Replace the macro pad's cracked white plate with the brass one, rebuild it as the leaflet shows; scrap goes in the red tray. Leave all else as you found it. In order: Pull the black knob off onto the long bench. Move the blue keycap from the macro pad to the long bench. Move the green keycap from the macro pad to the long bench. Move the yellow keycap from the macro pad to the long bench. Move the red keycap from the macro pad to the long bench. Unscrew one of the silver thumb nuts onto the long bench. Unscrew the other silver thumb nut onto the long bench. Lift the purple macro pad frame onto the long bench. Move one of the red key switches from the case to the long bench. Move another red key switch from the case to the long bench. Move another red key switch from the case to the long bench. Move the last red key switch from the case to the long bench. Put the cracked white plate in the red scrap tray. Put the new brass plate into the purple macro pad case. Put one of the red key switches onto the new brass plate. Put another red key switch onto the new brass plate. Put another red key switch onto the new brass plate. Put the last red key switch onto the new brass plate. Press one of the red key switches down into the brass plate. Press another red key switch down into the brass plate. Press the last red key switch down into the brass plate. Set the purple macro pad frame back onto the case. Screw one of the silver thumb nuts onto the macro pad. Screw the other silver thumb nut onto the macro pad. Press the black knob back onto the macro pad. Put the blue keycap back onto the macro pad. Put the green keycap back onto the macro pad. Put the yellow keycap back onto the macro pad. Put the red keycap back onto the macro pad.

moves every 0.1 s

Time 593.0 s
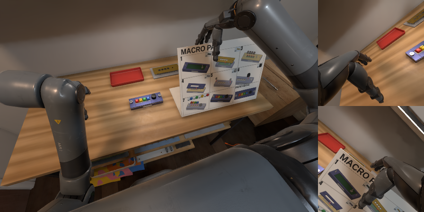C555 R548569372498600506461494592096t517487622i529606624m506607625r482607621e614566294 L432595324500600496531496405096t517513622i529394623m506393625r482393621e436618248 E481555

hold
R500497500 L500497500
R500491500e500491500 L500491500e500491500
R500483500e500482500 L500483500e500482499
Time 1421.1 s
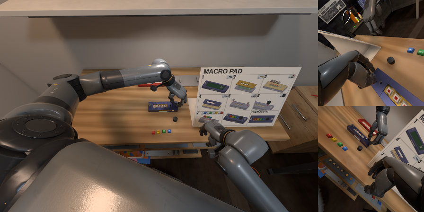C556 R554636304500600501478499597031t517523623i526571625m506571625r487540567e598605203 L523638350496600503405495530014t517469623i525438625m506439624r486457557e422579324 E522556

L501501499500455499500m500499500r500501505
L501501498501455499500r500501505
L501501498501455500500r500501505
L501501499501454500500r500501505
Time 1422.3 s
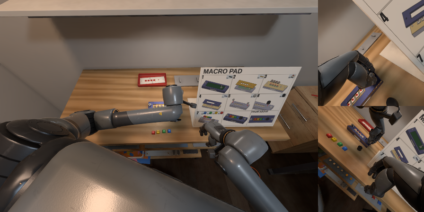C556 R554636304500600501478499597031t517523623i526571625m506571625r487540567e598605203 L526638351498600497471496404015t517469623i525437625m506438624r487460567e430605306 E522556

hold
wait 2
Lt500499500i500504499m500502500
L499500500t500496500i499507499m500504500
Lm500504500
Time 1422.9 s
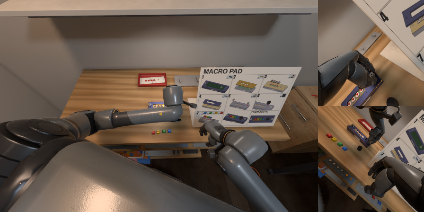C556 R554636304500600501478499597031t517523623i526571625m506571625r487540567e598605203 L526638351498600497471496404012t517468623i525440624m506439624r487460567e430605306 E522556

Li500502500m500505500
Lt500501500m500500501
Lt500497499i500502499m500501499r500500499
L500501500t500495499i500503499r500500497
Lt500496499m500502498
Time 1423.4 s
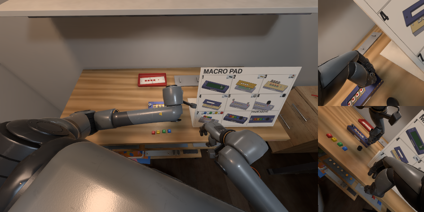C556 R554636304500600501478499597031t517523623i526571625m506571625r487540567e598605203 L526639351498600497471496404008t517466623i525441624m506441624r487460565e430605306 E522556

Lt500496499i500503499m500502499r500500497
Li500503499r500500497
L500500500500501500500r500500497
L499500500500506500500t501496499r500500497
L499500500500512500500
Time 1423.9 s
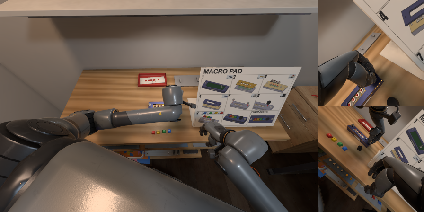C556 R554636304500600501478499597031t517523623i526571625m506571625r487540567e598605203 L526639351497600497468496405008t517466623i525442624m506442624r487460561e429605306 E522556

L499501500500520500500
L499501500500526500500r500499499
L499500499500528500500t500495499i500504499
L499500500500529500500t500494499m500502500r500499498
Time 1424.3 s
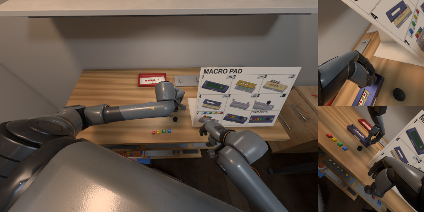C556 R554636304500600501478499597031t517523623i526571625m506571625r487540567e598605203 L526639351496600498442496419007t518466623i525441624m506442624r487459560e422599309 E522556

L500501500500529500500i500505499r500499498
L499500500500529500500t500494498
L499500500499529500500r500499498
L499501500499529500500
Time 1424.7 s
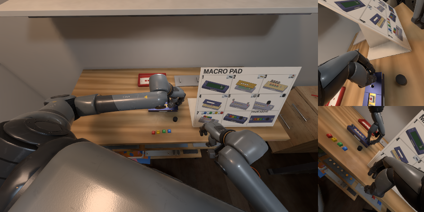C556 R554636304500600501478499597031t517523623i526571625m506571625r487540567e598605203 L525639350495600500411496455007t517465623i525442625m506442625r487458557e416590314 E522556

L499501500500529500500
L499500500500529500500
L499500501499529500500
L500500501499528500500
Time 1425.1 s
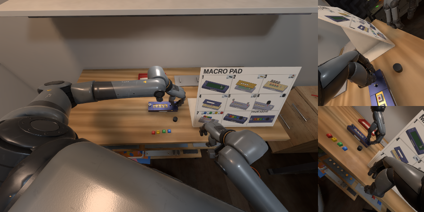C556 R554636304500600501478499597031t517523623i526571625m506571625r487540567e598605203 L524639350496600502400496496007t517465623i525442625m506442625r486457556e417581320 E522556

L500500501500528500500
L500500501500529500500
L500500501500529500500
L500500501500529500500
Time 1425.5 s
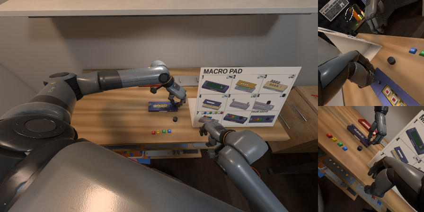C556 R554636304500600501478499597031t517523623i526571625m506571625r487540567e598605203 L523639350497600504406496533007t517465623i525442625m506442625r486457556e422577325 E522556

L500500500500529501500
L500500500500529501500
L500501501500529501500
L500501501500528500500t499496499
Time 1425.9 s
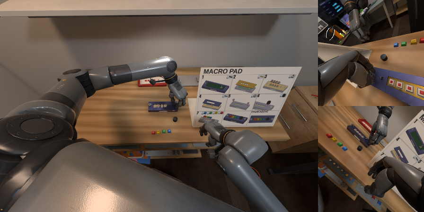C556 R554636304500600501478499597031t517523623i526571625m506571625r487540567e598605203 L522639350499600505431496573007t517465623i524442625m506442625r486457556e432577329 E522556

L500500500500523500500t499495498
L500500500500517500500
L500500500500509501500t500494498
Lt500495499
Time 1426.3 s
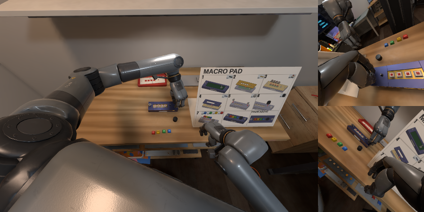C556 R554636304500600501478499597031t517523623i526571625m506571625r487540567e598605203 L522639351501600505452496588007t517466623i524442625m506442625r486457556e439577331 E522556

Lt500496500i500503499m500501500r500500501
L500500500500500500500r500500502
Lt500496499
Lt500497499i500502499m500501499
Lt500499500i500501500r500500499
L501501500499499501500t500501500i500499500m500499500
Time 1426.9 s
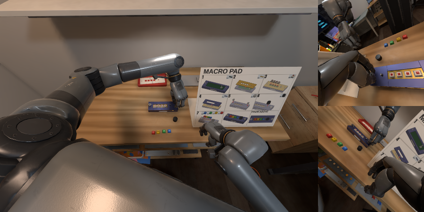C556 R554636304500600501478499597031t517523623i526571625m506571625r487540567e598605203 L522639351501600505453496588008t517466623i525442625m506442625r487457558e439577331 E522556

L501499500499492501500t500502500i500499500
L501498500500483501500t500502500i500498500m500497501
L501498500500469500500t500502500i500497500m500497500
L500499500500458500500t500502500
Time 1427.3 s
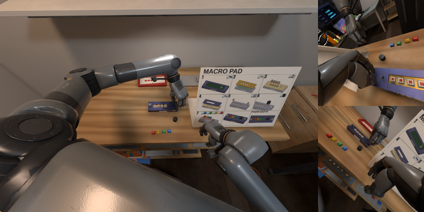C556 R554636303500600501478499597031t517523623i526571625m506571625r487540567e598605202 L522638351498600504438496578012t516468624i525440625m506440625r486458557e433578329 E522556

L499499499500454500500
L500499498501454499500t500500499i500498500m500498500r500501502
L501500499501454499500t500499500i500499500m500499500r500501505
L501500499500454499500r500502506
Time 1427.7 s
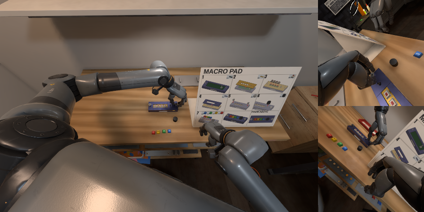C556 R554636304500600501478499597031t517523623i526571625m506571625r487540567e598605203 L524638350496600503403495522015t517469623i525438625m506437625r487458558e419578323 E522556

L501500498500455499500r500501506
L501500498501455499500r500501505
L501501499501454500500
L501501500501454500500
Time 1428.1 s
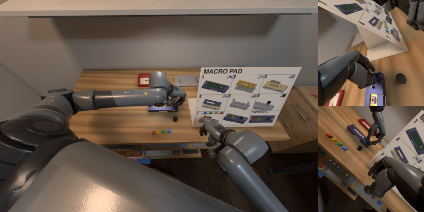C556 R554636304500600501478499597031t517523623i526571625m506571625r487540567e598605203 L526638350496600499414495449015t516469624i525437625m506437625r487460566e417589315 E522556

L501501500501454500500r500500501
L501501500501456500500
L501501500501464500500
L500501500501473501500
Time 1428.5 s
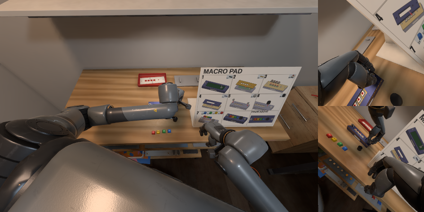C556 R554636304500600501478499597031t517523623i526571625m506571625r487540567e598605203 L527638351498600497459496409015t517469624i525437625m506437625r487460567e426602308 E522556

L500501500500485501500
L500500500500495501500
hold
L500500500
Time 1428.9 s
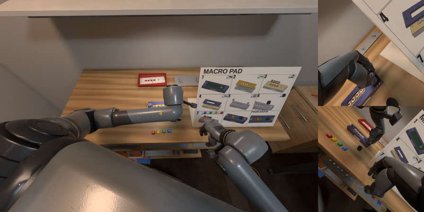C556 R554636304500600501478499597031t517523623i526571625m506571625r487540567e598605203 L527638351498600497471496404015t516469624i525437625m506437625r487460567e430604307 E522556

hold
L499501501
Lt500497500i500504500m500503500
Lt500495500i499506500m500506500
hold
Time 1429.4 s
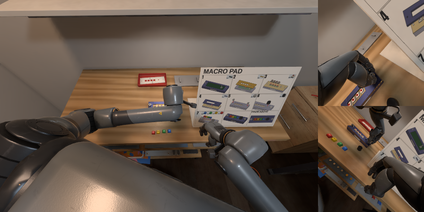C556 R554636304500600501478499597031t517523623i526571625m506571625r487540567e598605203 L526639351497600497471496404011t516467624i525440625m506440625r487460567e430604307 E522556

Lt501500500i499506500m500506500
Lt501497499i500502499m500501499
Lt501493498i500504498m500503498r500500499
Lt501489497i500504498m500503498r500500497
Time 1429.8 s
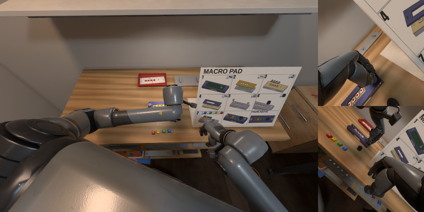C556 R554636303500600501478499597031t517523623i526571625m506571625r487540567e598605203 L526639351497600497471496404008t517467624i524443625m506442625r487460566e430604307 E522556

hold
Lr500500497
Lt500492498r500500497
Lr500500497
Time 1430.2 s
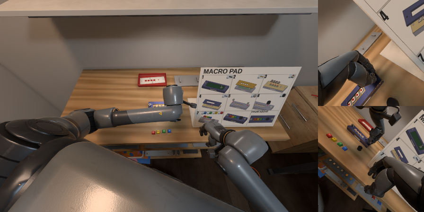C556 R554636304500600501478499597031t517523623i526571625m506571625r487540567e598605203 L526639351497600497471496404007t517466624i524442625m506442625r487460563e430604307 E522556

L500501500
Lr500500497
hold
L499501501500501500500
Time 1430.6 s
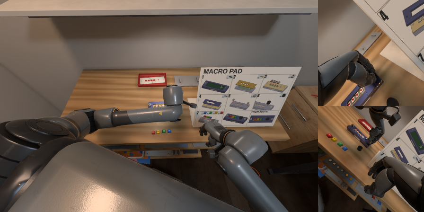C556 R554636304500600501478499597031t517523623i526571625m506571625r487540567e598605203 L526639351497600497471496404007t516466624i524442625m506442625r487460559e430604307 E522556

L499501501500506500500r500499498
L499500500500512500500
L499500500500520500500
L499501501500526500500r500499499
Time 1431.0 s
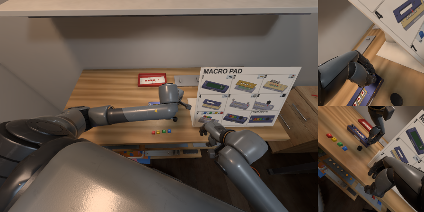C556 R554636304500600501478499597031t517523623i526571625m506571625r487540567e598605203 L526639351497600497451496413007t516466624i524442625m506443625r487459557e426602308 E522556

L499500501500529500500
L499500500500529500500
L499500501500529500500
L499500501500529500500
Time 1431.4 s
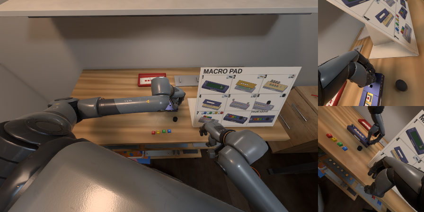C556 R554636304500600501478499597031t517523623i526571625m506571625r487540567e598605203 L525639350495600499422496437007t516466624i524442625m506443625r487458557e418594312 E522556

L499500500500529500500
L500500501500529500500
L500500501499529500500
L499500501499529500500
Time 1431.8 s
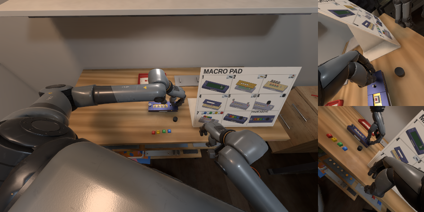C556 R554636304500600501478499597031t517523623i526571625m506571625r487540567e598605203 L525639350495600501402495480007t517466624i524442625m506443625r487458557e416584318 E522556

L499500501500529500500
L499500501500529499500
L499500501500529500500
L500500501500529500500
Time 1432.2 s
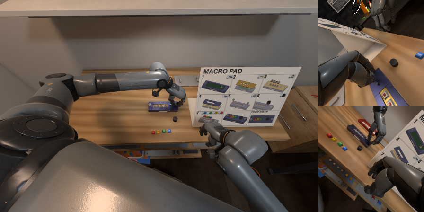C556 R554636304500600501478499597031t517523623i526571625m506571625r487540567e598605203 L523639350496600504403496522007t517465624i524442625m506442625r487458557e419577324 E522556

L500501501500529500500
L500500501500529500500
L500500501499529500500t501493498i500505499m500503499r500499500
L501500500499529500500
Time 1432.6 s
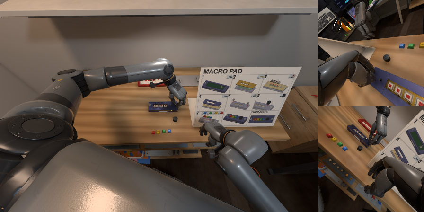C556 R554636304500600501478499597031t517523623i526571625m506571625r487540567e598605203 L522639350499600504420496560004t517464623i524443625m506444624r486458557e427577328 E522556

L501500500500529500500
L500500500500529500500
L500500500500524500500
L501500500500517501500
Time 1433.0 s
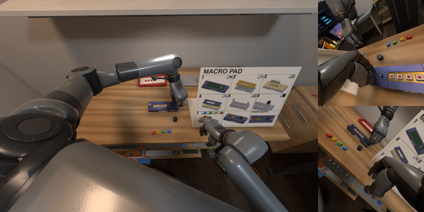C556 R554636303500600501478499597031t517523623i526571625m506571625r487540567e598605203 L522639351501600504446497584004t517464623i524443625m506444624r486457557e437577331 E522556

L500500500500509501500
hold
hold
Lt500495498i500504498
L500500500500499501500t500498500i500501500m500501500
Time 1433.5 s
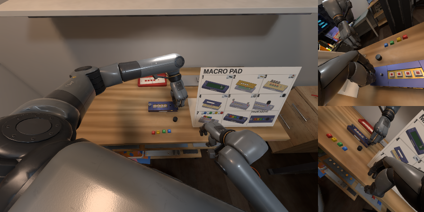C556 R554636304500600501478499597031t517523623i526571625m506571625r487540567e598605203 L522639351500600504452496588004t517464623i524443625m506444624r486457557e440576332 E522556

L500499500500492501500t500501500i500499500m500499500
L500499500500483500500t500501500i500498500m500498500
L500499499500469500500t500502500i500498500m500498500
L500498499500458500500t500502500i500497500m500497500
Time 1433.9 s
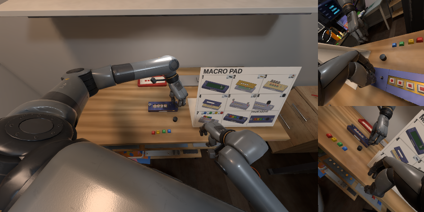C556 R554636303500600501478499597031t517523623i526571625m506571625r487540567e598605203 L522639350497600504426495567008t517466624i525441625m506442625r486457557e433577330 E522556

L500498499500454499500t500504500i500496500m500496500e461497486
L500499499501454499500i500496500
L500500499500454500500
L500500499500454499500t501500500i500498500m500499500r500501501
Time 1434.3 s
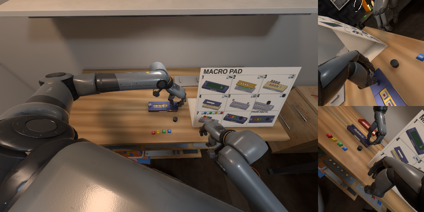C556 R554637304500600501478499597031t517523623i526571625m506571625r487540567e598605203 L524639350495600501400495505016t517470624i525437625m506439624r486457557e419577324 E522556

L501500499501455499500t500499500m500499500r500501505
L502500498501455499500i500500499r500503507e495532478
L502500499501454499500i500501500r500502507
L501501500501454500500i500501500r500501505
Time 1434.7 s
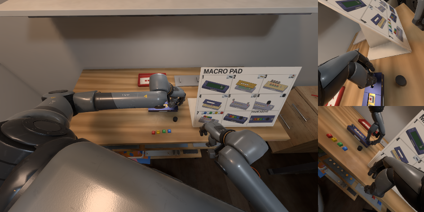C556 R554636304500600501478499597031t517523623i526571625m506571625r487540567e598605203 L525638350496600498419496442015t517469624i525437625m506438624r487460564e416588315 E522556

L501501501501454500500r500500503
L501501501501456500500
L500501501501464501500r500500501
L500501500501473501500
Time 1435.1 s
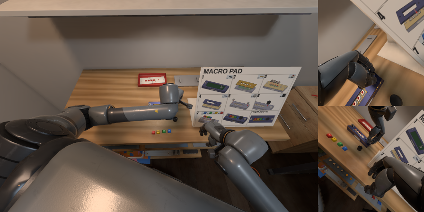C556 R554636304500600501478499597031t517523623i526571625m506571625r487540567e598605203 L526638351498600497459496409015t517469624i525437625m506438624r487460566e426601309 E522556

L500501500500485501500
hold
hold
hold
Lt500495500i499506500m500505500
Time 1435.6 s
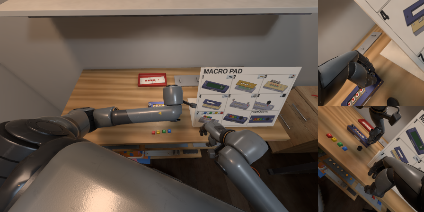C556 R554636304500600501478499597031t517523623i526571625m506571625r487540567e598605203 L526639351497600496471496404015t517469624i525437625m506438624r487460566e430603308 E522556

hold
Lt500495500i499507500m500505500
L500500500t500499500m500501500
Lt501495498i500504498m500502499
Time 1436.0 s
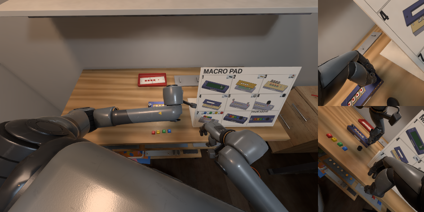C556 R554636304500600501478499597031t517523623i526571625m506571625r487540567e598605203 L526639351497600497471496404009t517467624i524442626m506441625r487460566e430603308 E522556

Lt501491497i500505498m500503498r500500497
L500501499500503500500
L500500500500509500500t501491498m500504499r500500497
L500500500500516500500i500506498r500500497
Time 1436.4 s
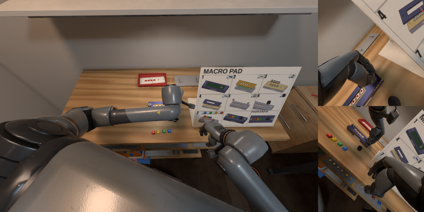C556 R554636304500600501478499597031t517523623i526571625m506571625r487540567e598605203 L526639351497600497463496407007t517466624i524442625m506442625r487460563e428603308 E522556

L499500500500523500500r500500497
L499501500500527500500
L499501500500529500500r500500497
L499500500500529500500
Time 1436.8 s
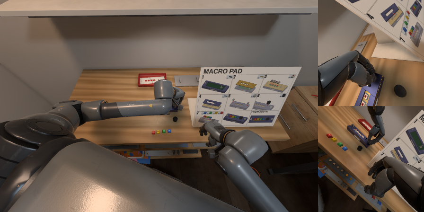C556 R554636304500600501478499597031t517523623i526571625m506571625r487540567e598605203 L526639350495600499429496429004t517464624i524443625m506444624r487460560e420596311 E522556

L499500501500529499500
L499500501499529499500t500493498r500499498
L499500501499529500500
L499500501500529500500
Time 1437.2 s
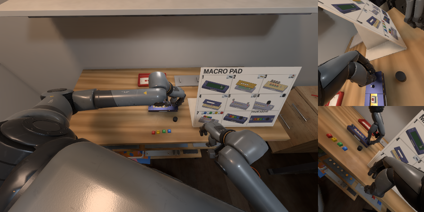C556 R554636304500600501478499597031t517523623i526571625m506571625r487540567e598605203 L525639350495600500406496465004t517464624i524443625m506444624r487459558e416587316 E522556

L500500501500528500500r500498499
L500500501500528500500
L499500501500529500500
L499500501500529500500
